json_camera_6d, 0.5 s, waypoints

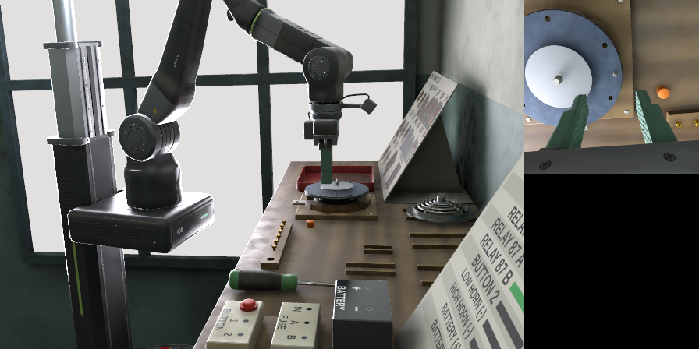R 135 1 1219, 4 97 23, -16 24 -96, 46. Base. Camera 378, -4 -97 -23
{"arm": {"position": [0.135, 0.001, 1.219], "rotation": [0.987, 0.000, -0.160, -0.156, 0.235, -0.959], "gripper": 0.046}, "base": [0.000, 0.000, 0.000]}

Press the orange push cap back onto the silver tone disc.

{"arm": {"position": [0.098, 0.044, 1.163], "rotation": [0.987, 0.000, -0.160, -0.156, 0.233, -0.960], "gripper": 0.032}, "base": [0.000, 0.000, 0.000]}
